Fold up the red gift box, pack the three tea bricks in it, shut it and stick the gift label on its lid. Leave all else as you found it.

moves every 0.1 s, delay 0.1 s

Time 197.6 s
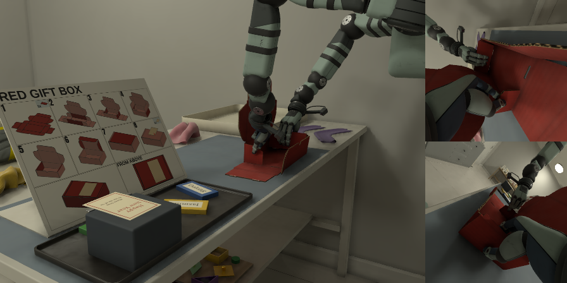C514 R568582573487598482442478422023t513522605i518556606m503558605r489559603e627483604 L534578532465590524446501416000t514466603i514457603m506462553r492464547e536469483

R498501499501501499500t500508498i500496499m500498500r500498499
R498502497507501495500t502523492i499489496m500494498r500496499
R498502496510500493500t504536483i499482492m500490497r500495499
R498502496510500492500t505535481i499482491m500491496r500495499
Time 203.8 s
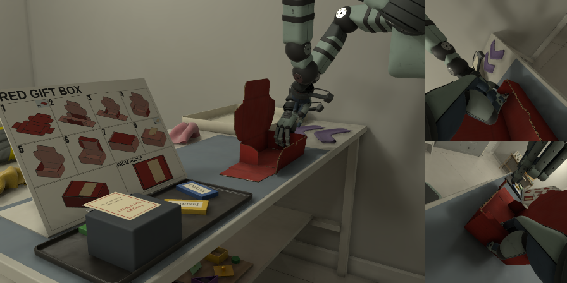C514 R566583573499600499440499420003t512533603i521547605m503550603r489551601e619477599 L569560547480597514461505408000t519461569i514457605m505463563r492467558e554449498

Rt506530483i495486494 L513504523505498508500r500500499e505515513
L518505530507497511500e505522516
Ri496484492 L517508529507497511500e504526516
Ri499481491m501490495 L510510523505498507500i500501500e498528510
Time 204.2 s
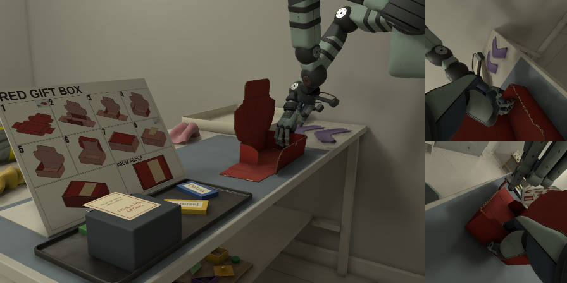C514 R567583573500600499440499420003t512533603i517548605m503550603r489551601e619477599 L574562557469593519463507407000t518462568i515460604m505463562r492467556e556454503

Ri501480490 L503512515503499503500e494525504
L499512508i499500500e493522501
Ri498482492 L500509503e495515500
L500504500i500499500e498507500
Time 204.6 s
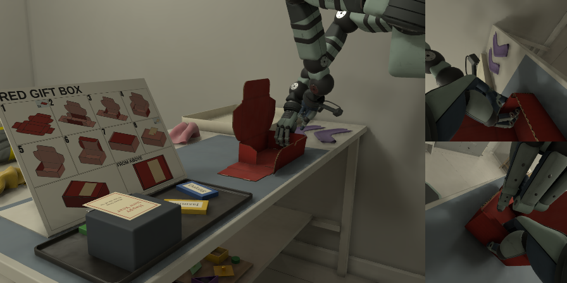C514 R567583573500600499440499420003t512533603i517548605m503549603r489551600e619477599 L576567565463590523464509407000t518463568i515460604m505463562r492467556e554465505

Le498503499
Ri496484493 L500499499
R503502498501500499500
Li500499500
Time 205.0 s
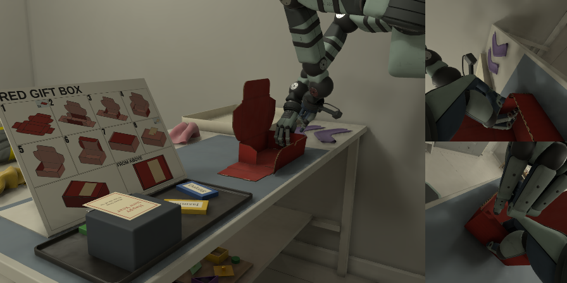C514 R566583573499600499440499420003t513533603i521547605m504549603r489551600e619477599 L576568565463590523464509407000t518463568i515461604m505463562r492467556e554466505

hold
L500501499i500499500
L500504499i500499500e497508499
Rt504524489i496488495m500492496r501497499 L500506499e495510498
